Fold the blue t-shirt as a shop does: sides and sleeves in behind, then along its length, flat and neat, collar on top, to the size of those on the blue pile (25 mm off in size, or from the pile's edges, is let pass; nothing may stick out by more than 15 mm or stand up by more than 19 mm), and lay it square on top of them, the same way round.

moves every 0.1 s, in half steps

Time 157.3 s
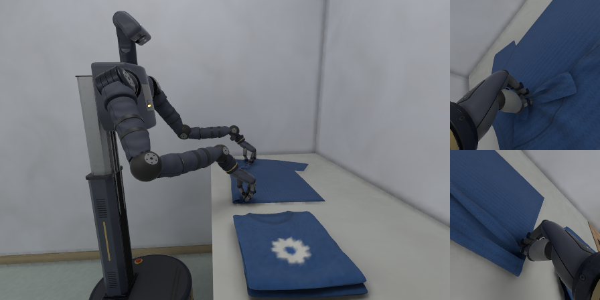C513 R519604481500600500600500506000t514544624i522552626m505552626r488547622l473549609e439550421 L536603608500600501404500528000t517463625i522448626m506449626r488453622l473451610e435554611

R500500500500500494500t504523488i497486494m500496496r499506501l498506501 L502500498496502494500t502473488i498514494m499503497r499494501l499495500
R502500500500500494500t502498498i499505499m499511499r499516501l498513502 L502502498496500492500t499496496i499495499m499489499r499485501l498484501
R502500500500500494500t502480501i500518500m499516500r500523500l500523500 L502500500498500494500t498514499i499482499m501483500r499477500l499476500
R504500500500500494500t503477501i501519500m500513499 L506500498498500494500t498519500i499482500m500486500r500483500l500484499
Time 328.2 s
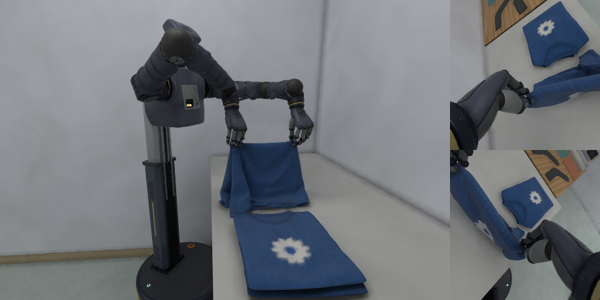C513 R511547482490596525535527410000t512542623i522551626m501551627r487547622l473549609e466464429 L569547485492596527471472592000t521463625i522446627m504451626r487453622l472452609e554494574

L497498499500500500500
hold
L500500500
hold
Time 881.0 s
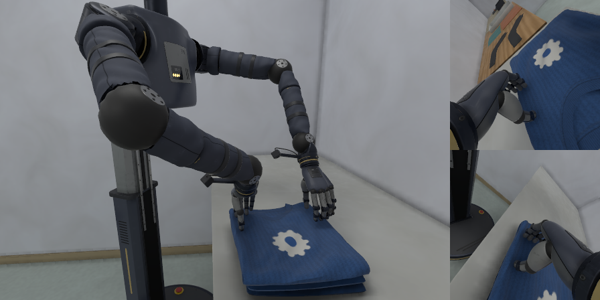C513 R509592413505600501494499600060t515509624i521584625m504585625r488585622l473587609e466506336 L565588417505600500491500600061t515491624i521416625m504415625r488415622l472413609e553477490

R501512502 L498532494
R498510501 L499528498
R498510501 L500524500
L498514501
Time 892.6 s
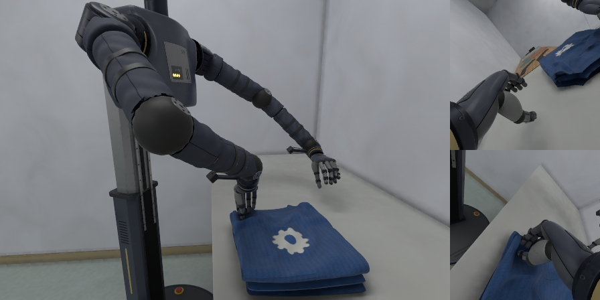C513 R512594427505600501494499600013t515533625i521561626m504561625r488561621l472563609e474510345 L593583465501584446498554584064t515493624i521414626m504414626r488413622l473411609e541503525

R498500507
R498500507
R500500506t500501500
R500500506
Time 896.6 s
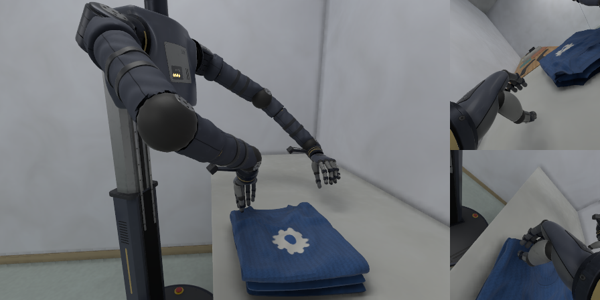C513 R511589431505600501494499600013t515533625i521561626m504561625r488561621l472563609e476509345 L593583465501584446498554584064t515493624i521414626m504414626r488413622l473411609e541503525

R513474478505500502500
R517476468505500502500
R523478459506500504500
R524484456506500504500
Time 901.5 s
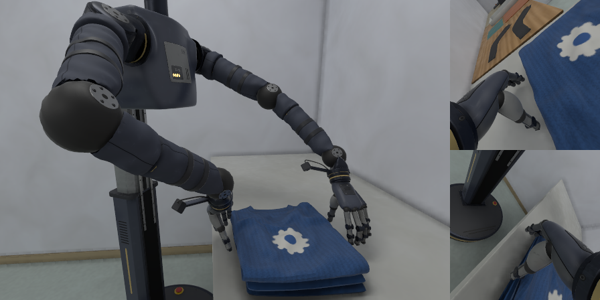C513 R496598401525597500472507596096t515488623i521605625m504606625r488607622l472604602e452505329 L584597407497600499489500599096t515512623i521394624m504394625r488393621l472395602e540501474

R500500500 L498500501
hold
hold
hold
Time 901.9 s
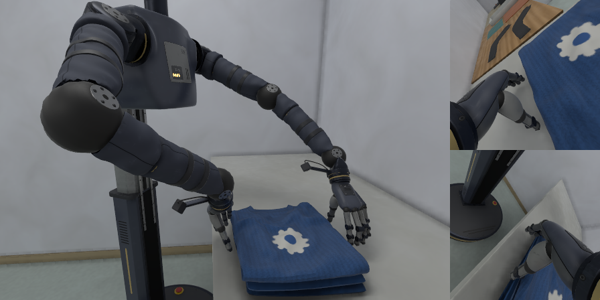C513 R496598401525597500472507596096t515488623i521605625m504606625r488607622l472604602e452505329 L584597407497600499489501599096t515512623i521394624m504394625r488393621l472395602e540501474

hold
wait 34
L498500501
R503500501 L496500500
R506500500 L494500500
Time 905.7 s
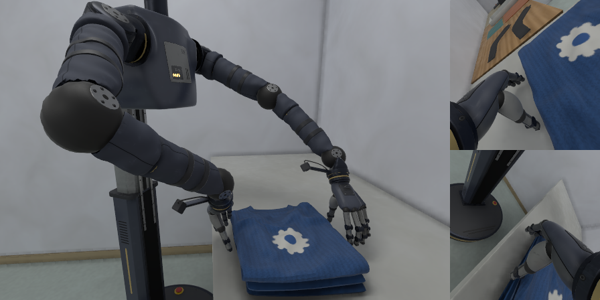C513 R496598401525597500472507596096t515488623i521605625m504606625r488607622l472604602e452505329 L583597407496600499489501599096t515512623i521394624m504394625r488393621l472395602e541501474

R507498502 L494500500
R507498502 L494498500e505500513
R507500502 L491498499e506502515
R509500501 L489500500
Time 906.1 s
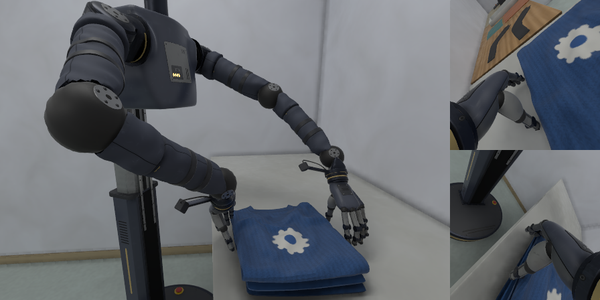C513 R498598401525597500472507596096t515488623i521605625m504606625r488607622l472604602e453505330 L582597407497600499489500599096t515512623i521394624m504394625r488393621l472395602e542500477

R509498501 L489500500
R509498501 L492498501
R506500500 L494500500
R506500500 L493500498
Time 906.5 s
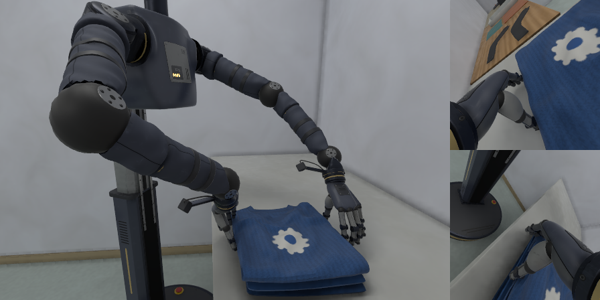C513 R500598402525597500472507596096t515488623i521605625m504606625r488607622l472604602e454505330 L580597406497600499489501599096t515512623i521394624m504394625r488393621l472395602e543499478

R506500500 L491500499
R504500500 L493498498
R503500501 L496498500
hold
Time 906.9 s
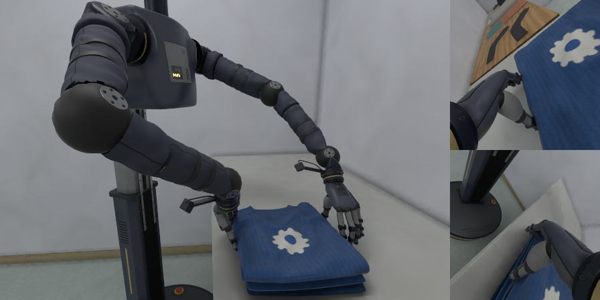C513 R501598402525597500472507596096t515488623i521605625m504606625r488607622l472604602e455505330 L579597406497600499489501599096t515512623i521394624m504394625r488393621l472395602e544498479

L498500501
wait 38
R502498499 L498500501
R504498500 L496500500
R504500500 L494500500
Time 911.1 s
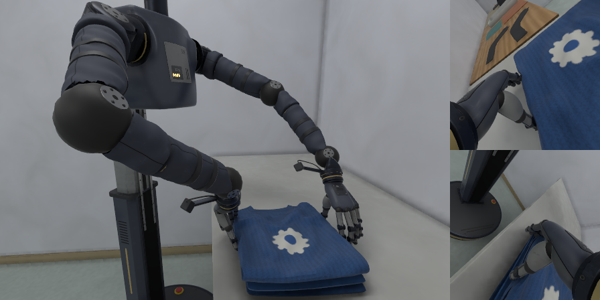C513 R501598402525597500472507596096t515488623i521605625m504606625r488607622l472604602e455505330 L578597406496600499489501599096t515512623i521394624m504394625r488393621l472395602e544498479

R504500500 L494500500
R504498500 L494500500
R505498502 L492500501
R504500500 L494500500
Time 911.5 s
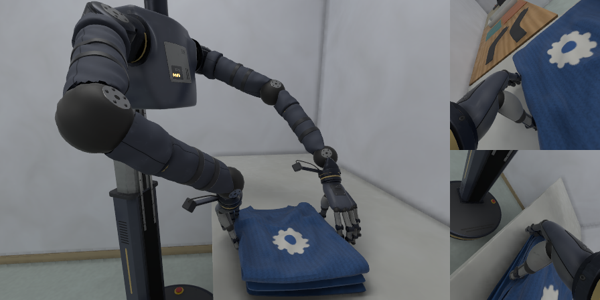C513 R502597402525597500472507596096t515488623i521605625m504606625r488607622l472604602e455506331 L577597406497600499489501599096t515512623i521394624m504394625r488393621l472395602e544497480

R504500500 L493500498
hold
Li501501500
Lt501500500
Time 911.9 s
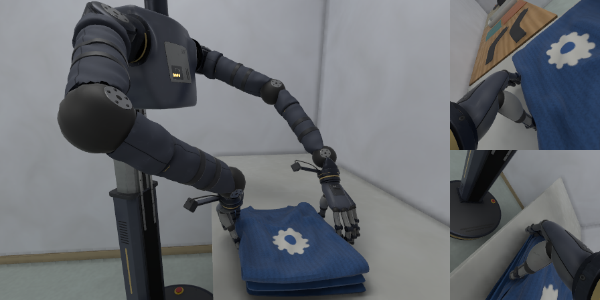C513 R503597402525597500472507596096t515488623i521605625m504606625r488607622l472604602e456506331 L576597406497600499489501599096t515512623i520394624m504394625r488393621l472395602e545497480

hold
Li502501500
Li502502501
Li502503501
Li502505502
Li502507502
L498500501i502508502
Li501508502
Li501508502
Li501508502
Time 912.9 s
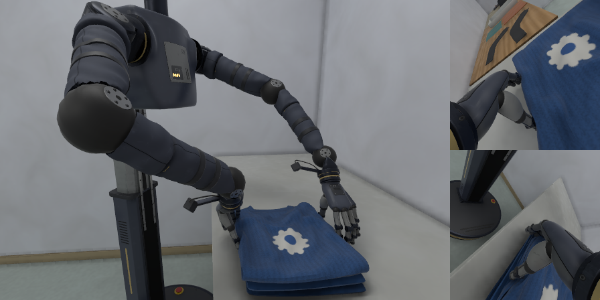C513 R503598402525597500472507596096t515488623i521605625m504606625r488607622l472604602e456506331 L576596406497600499488501599096t515512623i521400625m504394625r488393621l472395602e545497480

Li501508502
Li501508502
Li501508502
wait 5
Li501505501
hold
hold
hold
Li501504501
hold
hold
hold
Li501504501
hold
Li501503500
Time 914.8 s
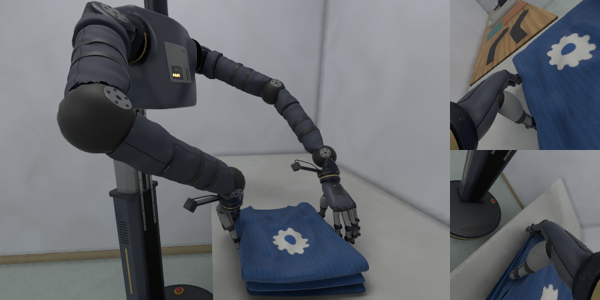C513 R503597402525597500472507596096t515488623i521605625m504606625r488607622l472604602e456506331 L576596406497600498488501599096t515512623i521402626m504394625r488393621l472395602e545496480

hold
hold
hold
Li501504501
Li501505502
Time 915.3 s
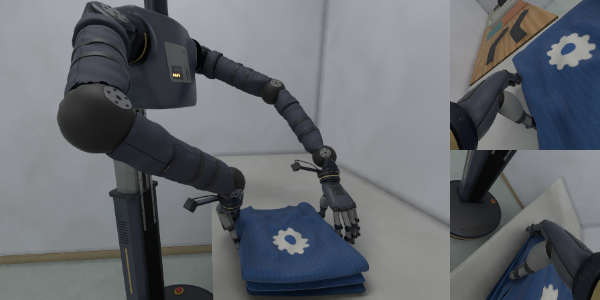C513 R503597402525597500472507596096t515488623i521605625m504606625r488607622l472604602e456506331 L576596406497600498488501599096t515512623i521401626m504394625r488393621l472395602e545497480

Li501506502
hold
Li501505501
hold
Li501504500
Li501503500
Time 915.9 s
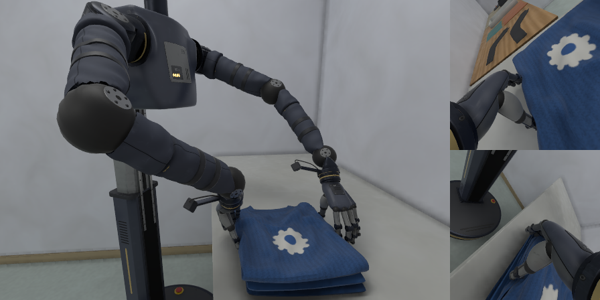C513 R503598402525597500472507596096t515488623i521605625m504606625r488607622l472604602e456506331 L576596406497600498488501599096t515512623i521402626m504394625r488393621l472395602e545496480

L499504503
R498500501 L501504502
R496500500 L503502503i501504501
R494500500 L505502502i501505501
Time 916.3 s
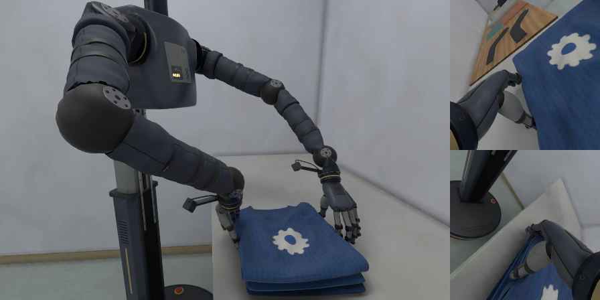C513 R502597402525597500472507596096t515488623i521605625m504606625r488607622l472604602e455506331 L577596406496600498489501599096t515512623i521402626m504394625r488393621l472395602e545497480

R494500500 L508504503
R494500500 L507502502i500505501
R491500499 L510500503i500505501
R491500499 L510500503i500504501
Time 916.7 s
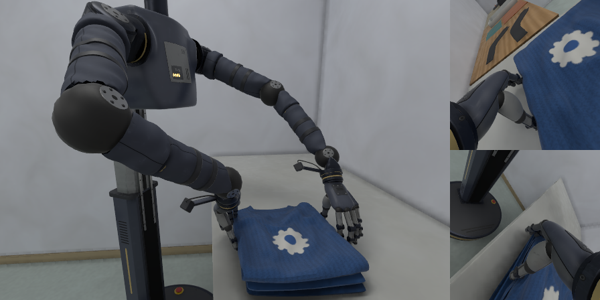C513 R501598402525597500472507596096t515488623i521605625m504606625r488607622l472604602e454505330 L578597406496600499489501599096t515512623i521408627m504394625r488393621l472395602e544498479

R491500499 L510500503i500500501
R491500499 L511500500i500490498
R491500499 L511500500i500487497
R494500500 L511500500
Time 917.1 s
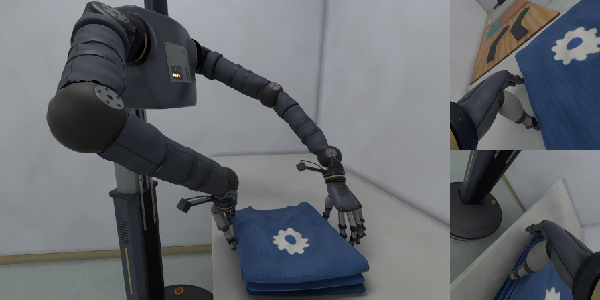C513 R499598401525597500472507596096t515488623i521605625m504606625r488607622l472604602e453505330 L580597407496600499489501599096t516512623i521399626m504394625r488393621l472395602e543499478

R494500500 L511498500i500493498
R492500501e501494497 L509500501
R491500499 L509500501
R494500500 L509500501
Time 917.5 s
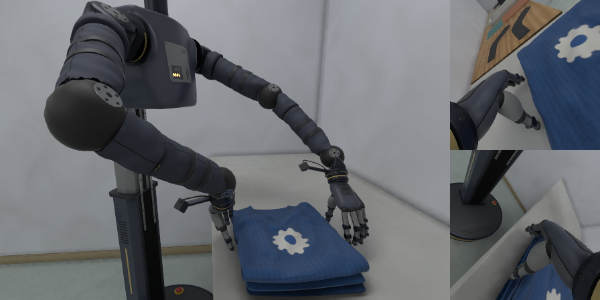C513 R497598401525597500472507596096t515488623i521605625m504606625r488607622l472604602e453504329 L583597407496600499489501599096t515512623i521394624m504394625r488393621l472395602e541501476

R494502500 L506500500
R496500500 L504500500
R496500500 L504498500
hold
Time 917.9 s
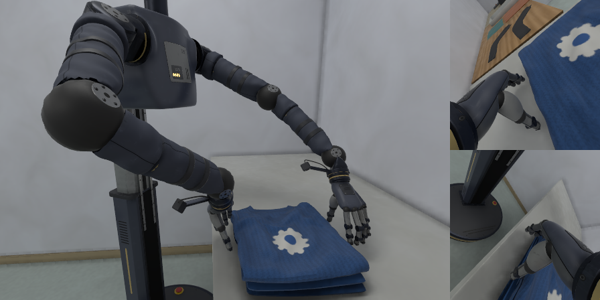C513 R496598402525597500472507596096t515488623i521605625m504606625r488607622l472604602e452504329 L584597407496600499489501599096t515512623i521394624m504394625r488393621l472395602e540501475

hold
hold
hold
hold
L503500501
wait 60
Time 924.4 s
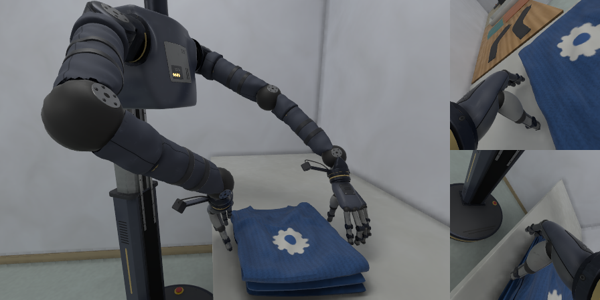C513 R496598402525597500472507596096t515488623i521605625m504606625r488607622l472604602e452504329 L584597407496600499489501599096t515512623i521394624m504394625r488393621l472395602e540502475

R500500506 L499500492500500496500
R499500513 L500500483501500491500
R497500520 L500498472500500489500
R498500522 L500498468501500487500
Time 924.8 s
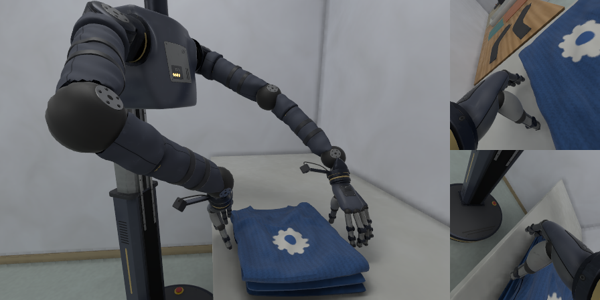C513 R496598404525597500472507596096t515488623i521605625m504606625r488607622l472604602e453505330 L584597403502600499489501599096t515512623i521394624m504394625r488393621l472395602e540501473

R499500526 L501500463501500485500
R497500527 L503500463500500483500
R497500527 L502500465501500485500
R499500524 L500500468501500485500e483508479
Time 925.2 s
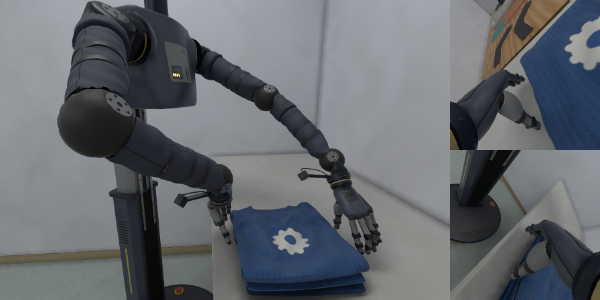C513 R496598410525597500472507596096t515488623i521605625m504606625r488607622l472604602e455508332 L585597396513599500489502599096t515512623i521394624m504394625r488393621l472395602e536502467

R497500520 L500500472501500487500e485510482
R498500516 L500500477500500489500e485508484
R502500510 L499498487e495502491
R506498504 L494500496e503498503
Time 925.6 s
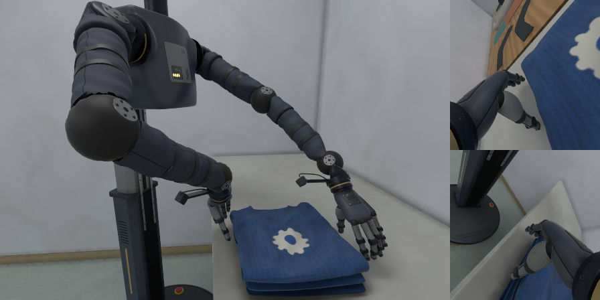C513 R495598413525597500472507596096t515488623i521605625m504606625r488607622l472604602e456509334 L585597391520598500489502599096t515512623i521394624m504394625r488393621l472395602e534503464

R507498502 L492500501502500499500e508494510
R509500501 L492500501e510492509
R509500501 L489498500e510492509
R508498499 L487500499e510492509
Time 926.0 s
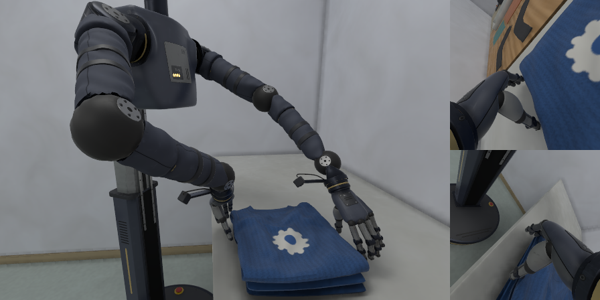C513 R497598413525597500472507596096t515488623i521605625m504606625r488607622l472604602e457509334 L583597391521598501489501599096t515512623i521394624m504394625r488393621l472395602e536502466

R509498501 L487500499
R510500503 L487500499
R511500502 L487498501
R511498500 L487500501
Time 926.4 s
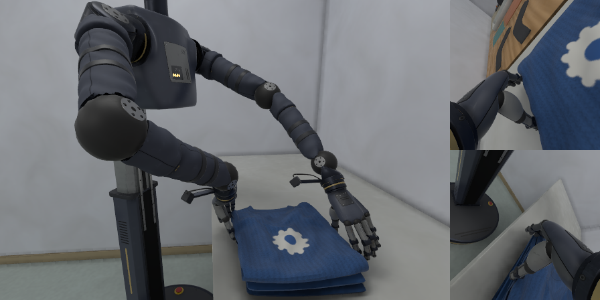C513 R499598413525597500472507596096t515488623i521605625m504606625r488607622l472604602e459509335 L581596390521598501489501599096t515512623i521394624m504394625r488393621l472395602e538499467

R508498499 L489500500
R508500499 L489500498
R506500500 L489500500e504500505
R506500500 L491500499
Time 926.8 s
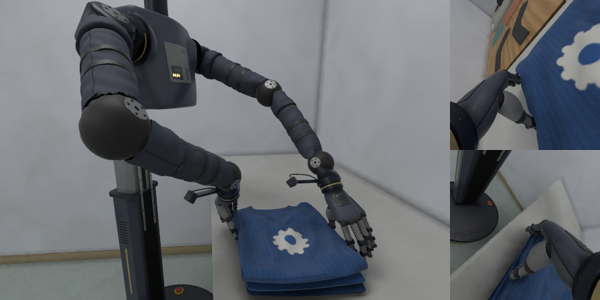C513 R501597413525597500472507596096t515488623i521605625m504606625r488607622l472604602e460509335 L578597390521598501489501599096t515512623i521394624m504394625r488393621l472395602e539498467

L496500501
hold
hold
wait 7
Rt499500499
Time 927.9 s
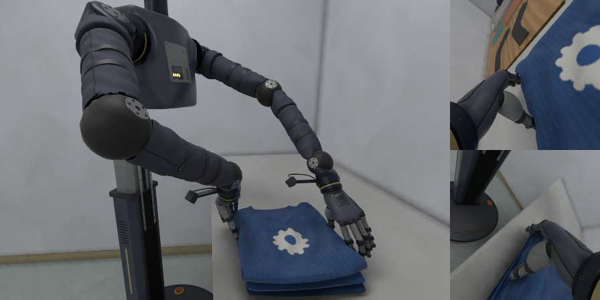C513 R502598413525597500472507596096t515488623i521605625m504606625r488607622l472604602e460509335 L578597391521598501489501599096t515512623i521394624m504394625r488393621l472395602e539498467

Lt501499500
hold
Rt500500501
Lt501499500
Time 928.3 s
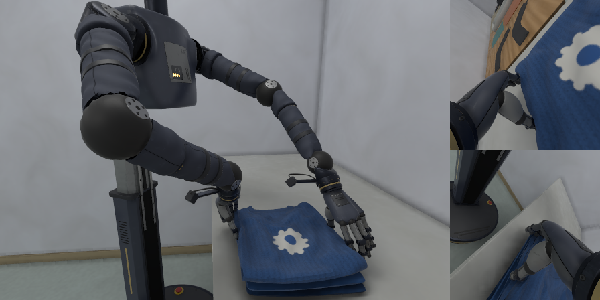C513 R502598413525597500472507596096t515488622i521605625m504606625r488607622l472604602e460509335 L578597391521598501489501599096t515512623i521394624m504394625r488393621l472395602e539498467

Rt500500501 Lt501498500
Lt501497501
hold
Lt501498500
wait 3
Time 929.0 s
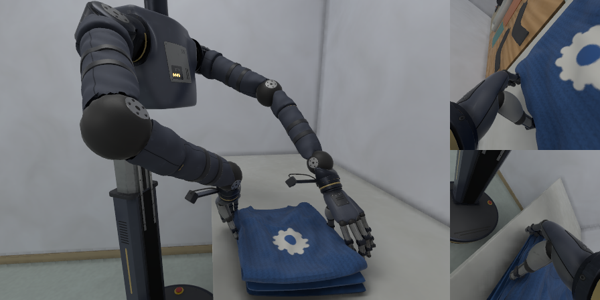C513 R502598413525597500472507596096t515487623i521605625m504606625r488607622l472604602e460509335 L578597391521598501489501599096t515508623i521394624m504394625r488393621l472395602e539498467

Rt500499500
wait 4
Lt501500501
hold
hold
hold
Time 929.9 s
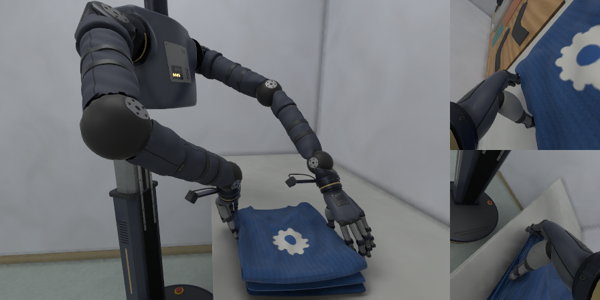C513 R502598413525597500472507596096t515487623i521605625m504606625r488607622l472604602e460509335 L578596391521598501489501599096t516509624i521394624m504394625r488393621l472395602e539498467

hold
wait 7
R498500501 L503500501
R494500500 L506500500
R491500499 L511500500
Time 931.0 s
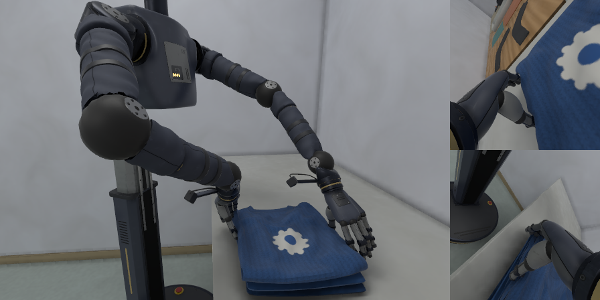C513 R501597413525597500472507596096t515487623i521605625m504606625r488607622l472604602e460509335 L579597390521598501489501599096t516509624i521394624m504394625r488393621l472395602e539499468

R489500500 L513500501
R489500500 L513500501t500502500e492522507
R489502500 L515500501t499503499
R487502501 L516500502t499503499
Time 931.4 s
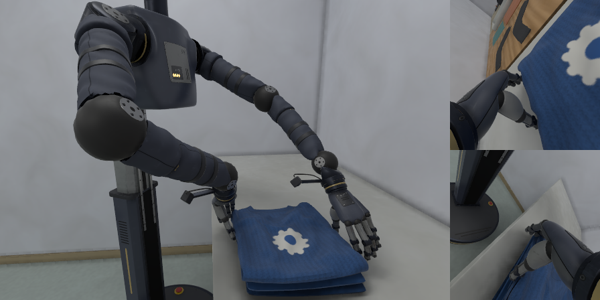C513 R499598413525597500472507596096t515487623i521605625m504606625r488607622l472604602e458509334 L582597391521598501489501599096t515511623i521394624m504394625r488393621l472395602e537503468

R487500501 L513498501
R487500499 L513498501
R489500500 L513500499
R491500499 L511502500
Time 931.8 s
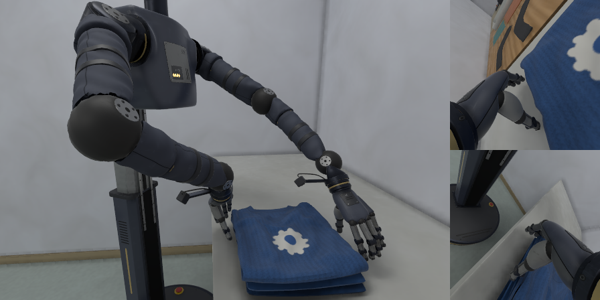C513 R496598413525597500472507596096t515487623i521605625m504606625r488607622l472604602e457509334 L584597391521598501489501599096t515512623i521394624m504394625r488393621l472395602e534505467

R494500496 L509500501
R498500488 L504500511499500503500
R500500478 L501500519498500505500e510504526
R502500467 L500500528498500507500e516502537
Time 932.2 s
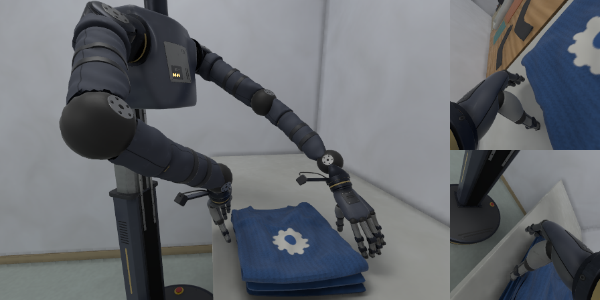C513 R496598410525597500472507596096t515487623i521605625m504606625r488607622l472604602e455508332 L585597393519598500489502599096t515512623i521394624m504394625r488393621l472395602e534506468

R504500460 L498500533499500509500e521500539
R504500454 L499498537500500511500
R505500451 L499500537500500511500
R503500447 L498500539500500511500
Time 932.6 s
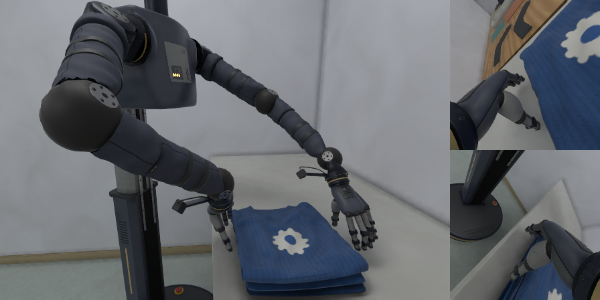C513 R497598400525597500472507596096t515487623i521605625m504606625r488607622l472604602e452504329 L585597401511599500489501599096t515512623i521394624m504394625r488393621l472395602e539505477

R503500447 L497500542499500513500
R505500447e488482485 L499500543499500513500
R504500449 L497502542500500511500
R504500454 L497502537500500511500
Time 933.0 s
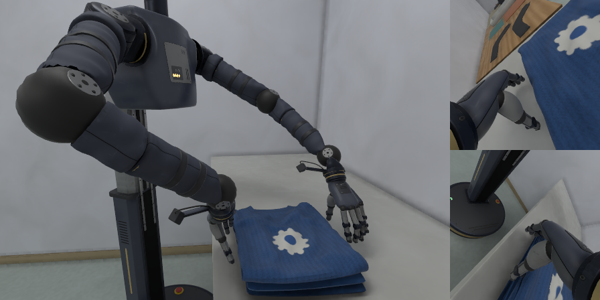C513 R497598388525597500472507596096t515487623i521605625m504606625r488607622l472604602e448501326 L584597410502600500489501599096t515512623i521394624m504394625r488393621l472395602e541506485

R503500458 L500500532500500511500
R503500464 L497500527499500509500
R501502470 L498500522500500506500
R501500485 L499500513
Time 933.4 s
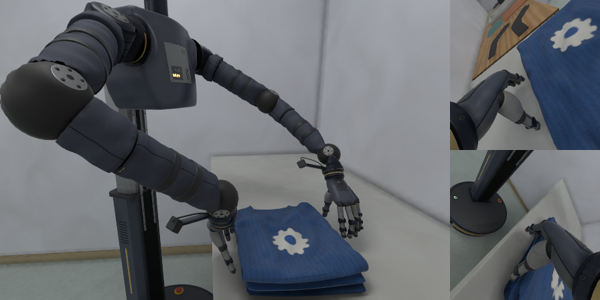C513 R498598381525597500472507596096t515487623i521605625m504606625r488607622l472604602e445499324 L583597416496600499489500599096t515512623i521394624m504394625r488393621l472395602e542506490

R500500496
hold
hold
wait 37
R502500499 L498500501
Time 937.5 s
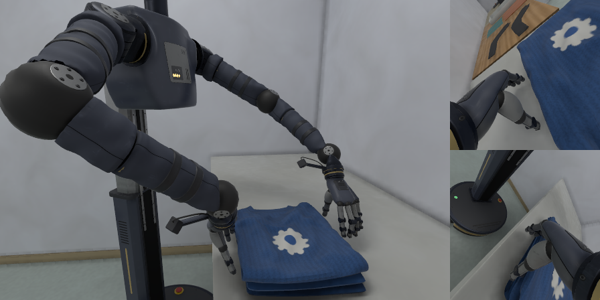C513 R498598381525597500472507596096t515487623i521605625m504606625r488607622l472604602e445499324 L584597416496600500489500599096t515512623i521394624m504394625r488393621l472395602e542506490

R504500500 L494500500
R507500502 L491500499
R509500501 L489500500
R509500501 L487500501
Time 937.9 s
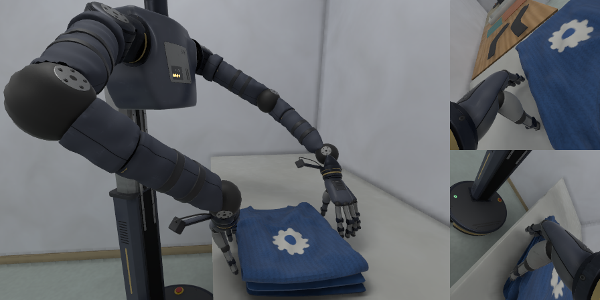C513 R499598381525597500472507596096t515487623i521605625m504606625r488607622l472604602e446500325 L582597416496600500489500599096t515512623i521394624m504394625r488393621l472395602e543505492

R509500501 L487500499498500501500
R509500501 L487500499
R509500501 L485500499
R511500500 L487498501
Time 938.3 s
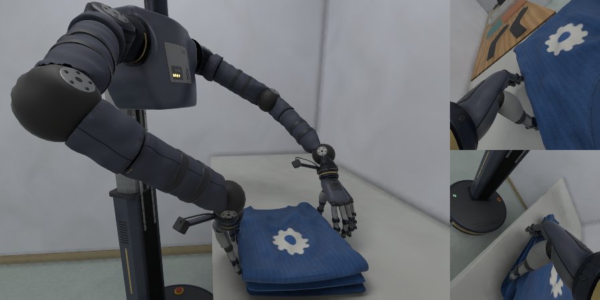C513 R501598381525597500472507596096t515487623i521605625m504606625r488607622l472604602e447500325 L579597416496600499489501599096t515512623i521394624m504394625r488393621l472395602e543505494

R511500500 L487500501
R509500501 L487500499
R509500501 L489500500
R507500502 L491498499
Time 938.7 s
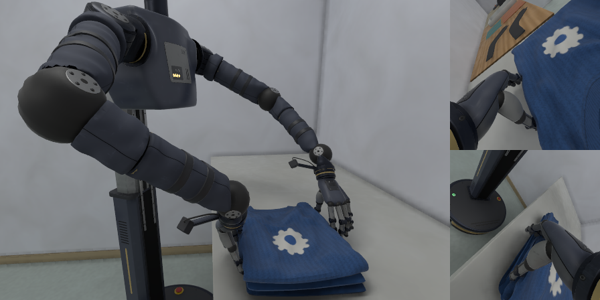C513 R503598381525597500472507596096t515487623i521605625m504606625r488607622l472604602e449501326 L576597416496600499489501599096t515512623i521394624m504394625r488393621l472395602e544504495

R507500502 L494500500
L496500500
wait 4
Lt501500500
hold
hold
hold
Rr499499500 Lt501499500i502500500
hold
Lt501498500
Lt501497501
R497500499 L500500500t501497501
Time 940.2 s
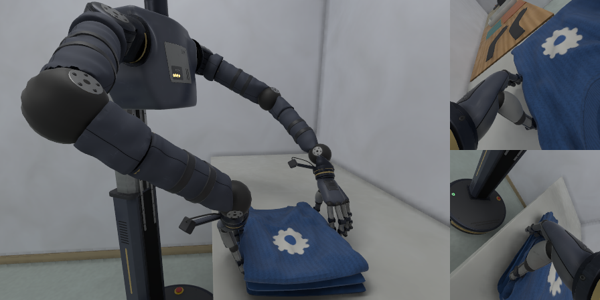C513 R504598381525597500472507596096t515487623i521605625m504606625r487606622l472604602e449501326 L576597415496600499489501599096t515511623i521395624m504394625r488393621l472395602e544503496

R494500500 L504500500
R491500499 L509502501
R489498500r500501500 L511500502t500501500i501498499
R489498500 L514500503t499503500
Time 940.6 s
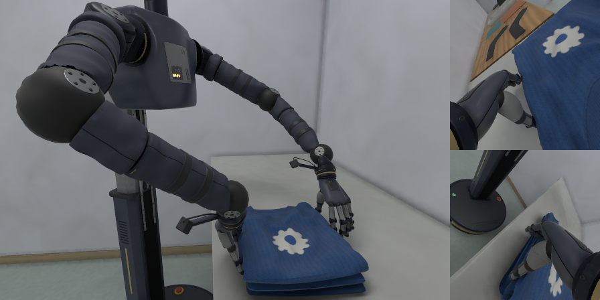C513 R502598381525597500472507596096t515487623i521605625m504606625r487607622l472604602e448501326 L577597416496600499489501599096t516509624i522396625m504394625r488393621l472395602e544504495

R487500501 L515500501t499503500
R487500501 L515500501t499502500i499497499
R487500499 L515498501
R489500498 L516500502
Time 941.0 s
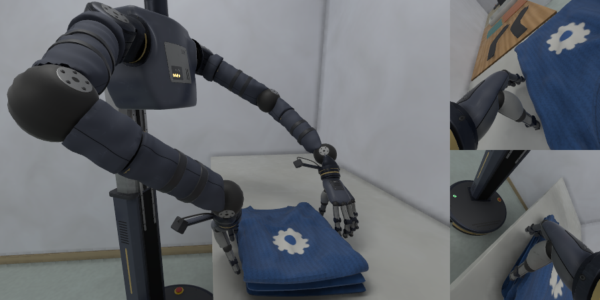C513 R500598381525597500472507596096t515487623i521605625m504606625r487607622l472604602e446500325 L581597416496600499489501599096t515512623i521395625m504394625r488393621l472395602e543505493

R489500500 L513500501
R492498501 L511500500
R494498500 L509500501
R496500500 L507500502
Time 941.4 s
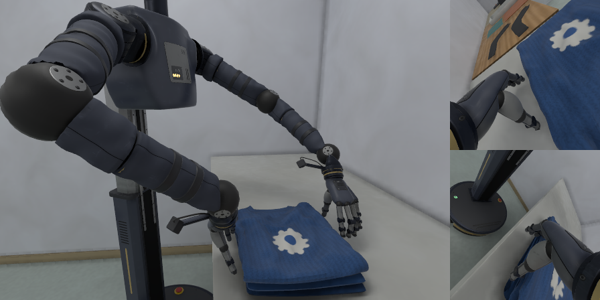C513 R498598381525597500472507596096t515487623i521605625m504606625r487607622l472604602e445500324 L583597416496600499489501599096t515512623i521394624m504394625r488393621l472395602e542506491

hold
hold
hold
R500486500501502502500e505488496 L504492511497500499500
